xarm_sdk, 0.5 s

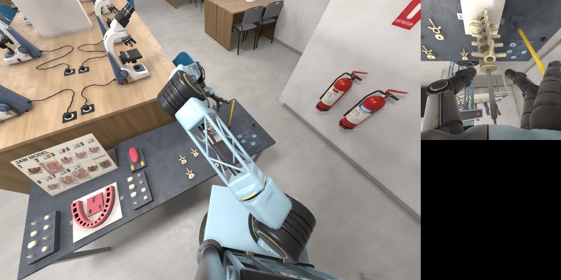R 695 312 290, -27 -44 -86, 69 -71 15, 62, tips 0 -44 175, 30 120 161, 0 42 178, -30 121 160. Camera 11 215 998, 54 9 -84, 16 -99 0
arm.set_servo_cartesian([694.7, 312.1, 290.3, 170.4, 29.6, 39.5])
arm.set_gripper_position(348)
arm.move_thumb(0.0, -44.0, 175.4)
arm.move_index(30.3, 120.0, 161.2)
arm.move_middle(0.0, 41.6, 178.3)
arm.move_ring(-30.3, 120.9, 160.4)

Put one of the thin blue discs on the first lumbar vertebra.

arm.set_servo_cartesian([641.8, 262.0, 341.6, 172.2, 21.9, 52.0])
arm.move_thumb(0.0, -44.4, 175.4)
arm.move_index(30.3, 122.1, 158.9)
arm.move_middle(0.0, 41.5, 178.4)
arm.move_ring(-30.3, 125.0, 156.5)
